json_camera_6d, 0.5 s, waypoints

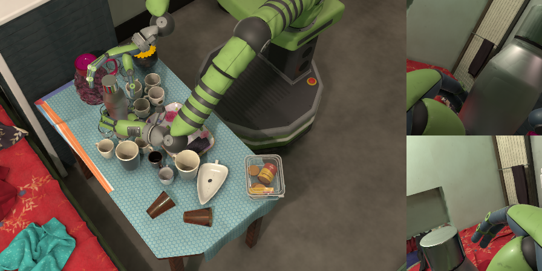R -279 -145 1461, -23 96 14, -97 -21 -15, 110, tips 15 -22 143, 23 104 144, 6 103 144. L -270 -79 1540, -38 -46 80, 92 -21 32, 67, tips 15 2 146, 22 -80 144, 6 -80 144. Camera 2116, -2 -53 -85
{"right": {"position": [-0.279, -0.145, 1.461], "rotation": [0.115, 0.171, -0.979, -0.967, -0.206, -0.149], "gripper": 0.110, "thumb": [0.015, -0.022, 0.143], "index": [0.023, 0.104, 0.144], "middle": [0.006, 0.103, 0.144]}, "left": {"position": [-0.270, -0.079, 1.540], "rotation": [-0.020, -0.865, -0.501, 0.923, -0.209, 0.324], "gripper": 0.067, "thumb": [0.015, 0.002, 0.146], "index": [0.022, -0.080, 0.144], "middle": [0.006, -0.080, 0.144]}}

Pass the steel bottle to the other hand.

{"right": {"position": [-0.276, -0.114, 1.469], "rotation": [0.116, 0.169, -0.979, -0.967, -0.207, -0.150], "gripper": 0.110, "thumb": [0.015, -0.022, 0.143], "index": [0.023, 0.104, 0.144], "middle": [0.006, 0.103, 0.144]}, "left": {"position": [-0.270, -0.079, 1.540], "rotation": [-0.020, -0.865, -0.501, 0.923, -0.209, 0.324], "gripper": 0.052, "thumb": [0.017, -0.027, 0.149], "index": [0.021, -0.055, 0.137], "middle": [0.006, -0.064, 0.140]}}
